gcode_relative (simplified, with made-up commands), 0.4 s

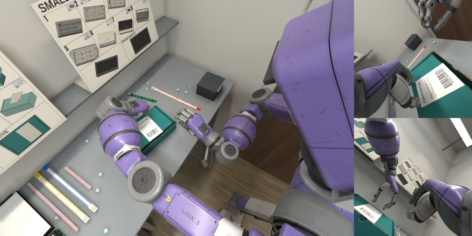R 483 -65 1003, 87 -14 -47, 48 1 88, 18, tips 15 30 124, 21 63 125, 4 63 126, -13 64 121. L 651 1 944, 18 -5 -98, 8 100 -4, 41, tips 12 -19 124, 21 -74 125, 4 -74 126, -12 -75 121. Base. Camera 246 264 1620, 34 -44 -83, -79 -62 0

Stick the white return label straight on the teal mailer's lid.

T1 G91 G1 X-1.3 Y-1.8 Z0.3 A0.0 B0.0 C0.0 S21.6
T1 M100 (thumb) 0.0 -3.0 1.0
T1 M100 (index) 0.0 3.8 0.0
T1 M100 (middle) 0.0 2.8 -0.1
T1 M100 (ring) 0.0 2.7 -0.2
T2 G91 G1 X-0.1 Y2.0 Z4.1 A0.0 B0.0 C0.0 S43.4
T2 M100 (thumb) 0.7 3.0 0.0
T2 M100 (index) 0.0 -3.3 0.0
T2 M100 (middle) 0.0 -3.3 0.0
T2 M100 (ring) 0.0 -3.1 0.0
